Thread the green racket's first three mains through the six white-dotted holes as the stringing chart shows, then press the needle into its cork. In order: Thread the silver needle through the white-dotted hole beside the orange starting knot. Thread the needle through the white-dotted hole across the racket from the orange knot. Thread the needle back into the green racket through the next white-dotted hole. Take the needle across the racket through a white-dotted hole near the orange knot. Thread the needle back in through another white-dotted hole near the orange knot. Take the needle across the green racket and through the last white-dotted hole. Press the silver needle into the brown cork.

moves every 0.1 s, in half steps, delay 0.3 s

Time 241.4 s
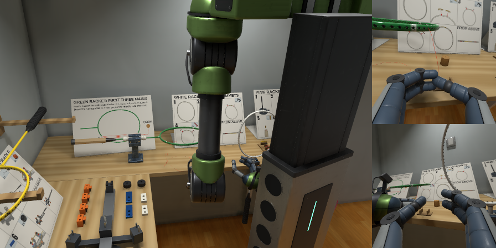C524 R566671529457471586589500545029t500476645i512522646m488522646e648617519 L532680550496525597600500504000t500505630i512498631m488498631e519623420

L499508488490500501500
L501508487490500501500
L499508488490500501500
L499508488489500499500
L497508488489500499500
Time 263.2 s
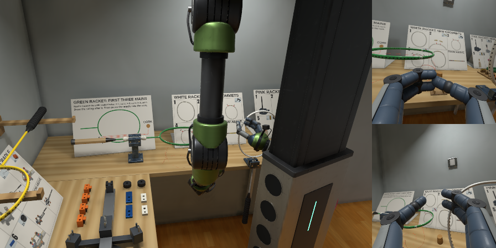C524 R566620529457471586589500545029t500476645i512522646m488522646e660582527 L533662534497500600600500503000t500505628i512495630m488496630e518597424

R499454498e495446495 L499454498e499444511
R499464498e495456495 L500464500e499454513
Re495472497 L500478500e499470511
R500488500 L500488500
hold
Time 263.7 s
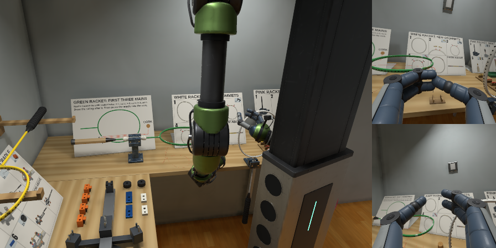C524 R566610529457471586589500545029t500476645i512522646m488522646e659571526 L533652534497500600600500503000t500505628i512495630m488496630e518586424

hold
hold
hold
L499494502499510504500
L500488506498524507500
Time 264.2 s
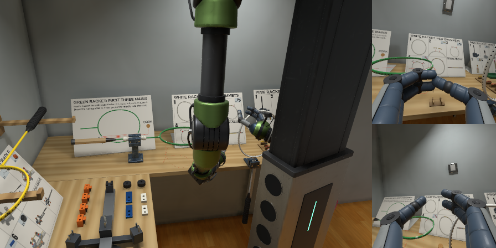C524 R566608529457471586589500545029t500476645i512522646m488522646e659568526 L533650534497500600600500503000t500505628i512495630m488496630e518582425

L497482513493540514500
L498482515487550522500
L494480518482552534500
L494482516476550543500
L492480517472540553500
L489478515471532557500
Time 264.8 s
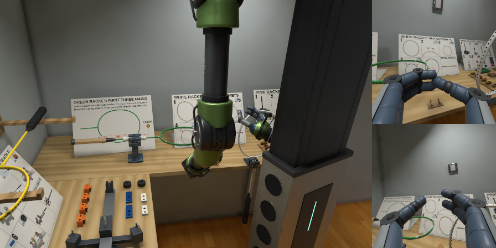C524 R566608529457471586589500545029t500476645i512522646m488522646e659567526 L534648536513502599599505486000t500505628i512495630m488496630e522582426

L490476517475522562500
L490474517478518566500
L492472519485516570500
L493472520491516570500
L491472523495520569500
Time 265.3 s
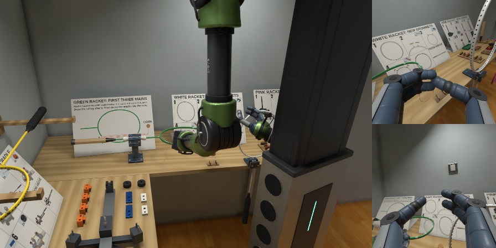C524 R566608529457471586589500545029t500476645i512522646m488522646e659567526 L534644539535527590585531458000t500505628i512495630m488496630e524582425

L493472522499524566500
L493474522498530565500
L497474521500534562500m500503499
L500474523497540559500m500502499
L502474522496544555500
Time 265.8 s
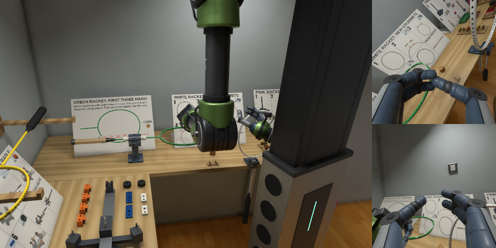C524 R566608529457471586589500545029t500476645i512522646m488522646e659567526 L533640543528548583557561445000t500505628i512495630m488496630e522582424

L504476522493548551500
L503478520490550550500
L506480521488552549500
L506480521486552549500
L508480523485552547500
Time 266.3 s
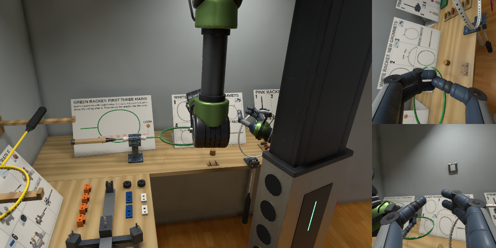C524 R566608529457471586589500545029t500476645i512522646m488522646e659567526 L533636547528560575514574435000t500505628i512495630m488496630e519583431

L508480525483550548500
L513480526485550547500
L515482527487552547500
L517482527493556545500
L519482526498558540500
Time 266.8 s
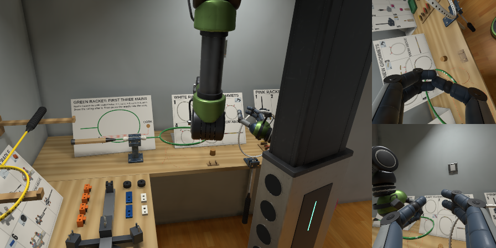C524 R566608529457471586589500545029t500476645i512522646m488522646e659567526 L534633552529576558466565432000t500505628i512495630m488496630e518584445

L521482526505562534500
L523484525509564529500
L523484523516564523500
L521484524522566519500
L520484522525566516500
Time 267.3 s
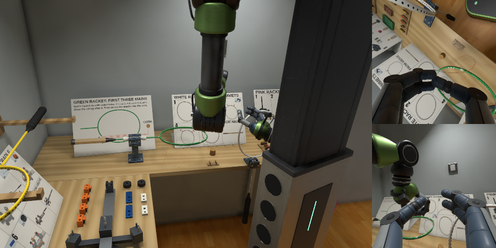C524 R566608529457471586589500545029t500476645i512522646m488522646e659567526 L538630557525586544427547450000t500505628i512495630m488496630e521583456

L522484519526566514500
L522484519526564514500
L521484517526564514500
L521486517526564514500
L523486517526566512500
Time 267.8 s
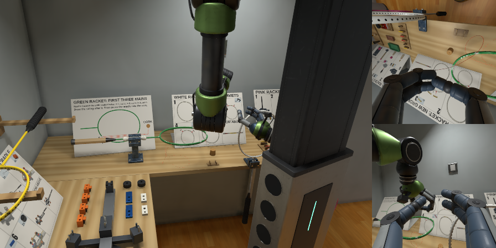C524 R566608529457471586589500545029t500476645i512522646m488522646e659567526 L542627561533584542408539493000t500505628i512495630m488496630e521583456

L523484519525568508500
L522484521522568505500
L522484521520568499500
L522484519521568493500
L520482520523566486500
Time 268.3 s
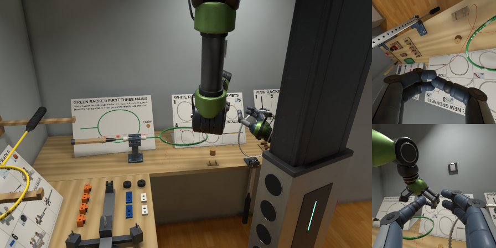C524 R566608529457471586589500545029t500476645i512522646m488522646e659567526 L547625565544581539413529539000t500505628i512495630m488496630e520583453

L520480520527562478500
L520480520535556476500
L520480520541548475500
L517482518544536478500
L512486515541524481500
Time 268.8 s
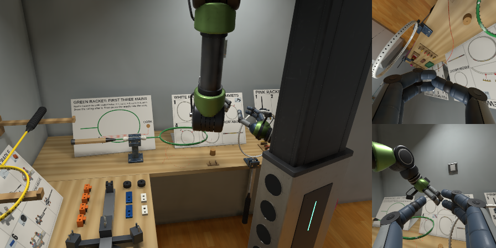C524 R566608529457471586589500545029t500476645i512522646m488522646e659567526 L552622569563573525441524577000t500505628i512495630m488496630e519583456

L506490509528514489500
L503494503517506494500
hold
hold
hold
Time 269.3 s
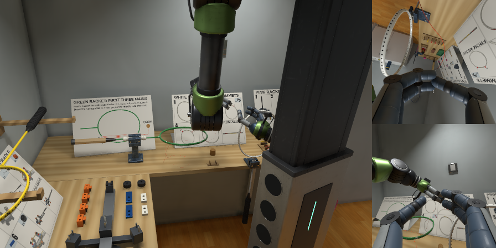C524 R566608529457471586589500545029t500476645i512522646m488522646e659567526 L555619573578558524465508593000t500505628i512495630m488496630e518583457

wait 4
L499498496
hold
hold
L501496498
L504492499
L506488500
L508486500
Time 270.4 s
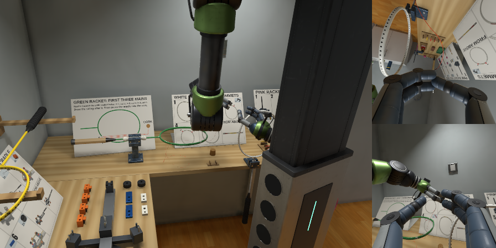C524 R566608529457471586589500545029t500476645i512522646m488522646e659567526 L555619573579556526466506594000t500505628i512495630m488496630e518583457

L508486500
L508486500
L509486502
L509484502
L507484502499502498500
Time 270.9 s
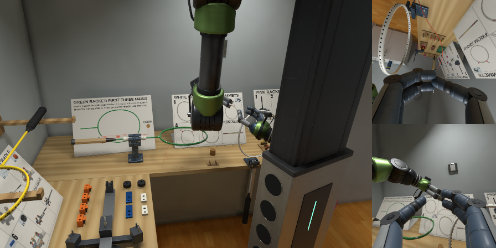C524 R566608529457471586589500545029t500476645i512522646m488522646e659567526 L557617573579556525466506594000t500505628i512495630m488496630e518583457

L506486500
L506486500
L508486500
L508486500
L509486502
